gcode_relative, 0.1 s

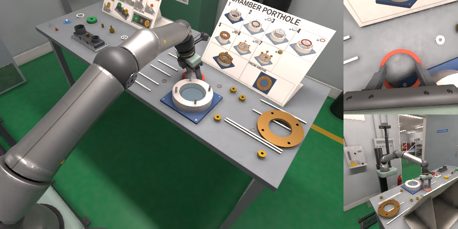R 808 78 22, 30 -15 -94, -28 -96 7, 64. Base. Camera 174 -328 621, 50 41 -76, 66 -75 2

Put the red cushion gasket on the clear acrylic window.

G91 G1 X-0.1 Y-0.5 Z1.1 A0.0 B0.0 C-1.1 S68.5
